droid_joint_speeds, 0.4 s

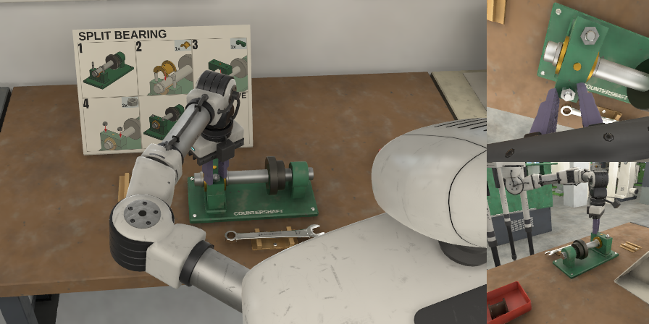R joints -47 97 90 91 -97 -90 -58, 794 12 997, 0 0 -100, 25 -97 0, 26. Torso joints 689. Camera -80 343 1908, 67 -30 -68, -39 -92 3

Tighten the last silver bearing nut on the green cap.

[0.00, 0.10, 0.08, 0.00, -0.09, 0.08, -2.00, 0.76, -0.008]
